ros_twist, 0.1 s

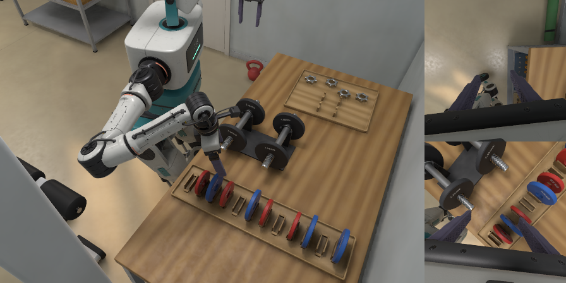R 323 -354 157, 17 18 -97, 31 -94 -12, 118. L 269 481 158, 0 0 -100, 98 -17 0, 75. Base. Camera 470 -989 988, -17 63 -76, 97 25 -1

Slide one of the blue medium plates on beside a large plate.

right_twist: {linear: {x: 0.005, y: -0.069, z: -0.007}, angular: {x: -0.12, y: 0.22, z: -0.64}}
right_gripper: {position: 0.118}
left_twist: {linear: {x: 0.000, y: 0.000, z: 0.000}, angular: {x: 0.00, y: 0.00, z: 0.00}}
left_gripper: {position: 0.075}
cmd_vel: {linear: {x: 0.000, y: 0.000}, angular: {z: 0.00}}
